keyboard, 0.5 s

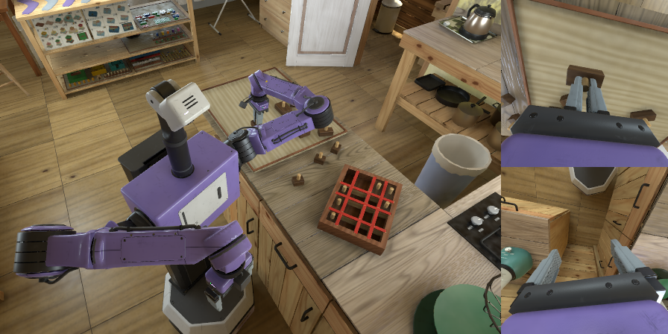R -46 730 269, 0 100 0, 64 0 77, 94. L 32 939 1111, 0 100 0, -48 0 87, 14. Base. Camera 1067, 0 75 66, 100 0 0

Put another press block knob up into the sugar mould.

L> d90 r14 s44 e8 x5
